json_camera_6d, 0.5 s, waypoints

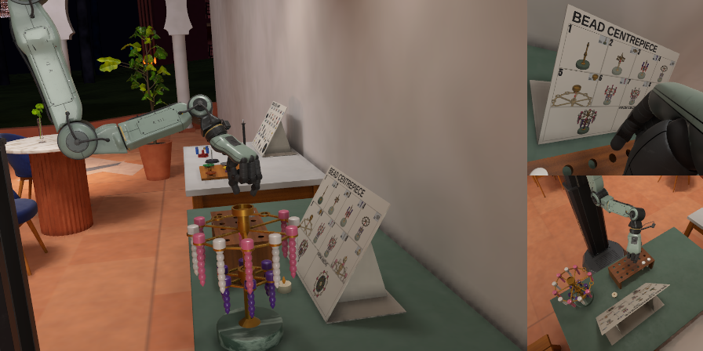R -54 39 1448, 7 97 21, 82 7 -57, 22, tips 19 27 149, 20 85 150, 8 52 89, -13 49 79. Camera 594, -5 -97 -23
{"arm": {"position": [-0.054, 0.039, 1.448], "rotation": [0.571, -0.215, 0.792, 0.818, 0.067, -0.571], "gripper": 0.022, "thumb": [0.019, 0.027, 0.149], "index": [0.020, 0.085, 0.150], "middle": [0.008, 0.052, 0.089], "ring": [-0.013, 0.049, 0.079]}}

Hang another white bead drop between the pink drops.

{"arm": {"position": [-0.040, 0.085, 1.521], "rotation": [0.571, -0.221, 0.790, 0.818, 0.072, -0.571], "gripper": 0.022, "thumb": [0.019, 0.027, 0.149], "index": [0.020, 0.086, 0.150], "middle": [0.008, 0.052, 0.089], "ring": [-0.013, 0.049, 0.079]}}
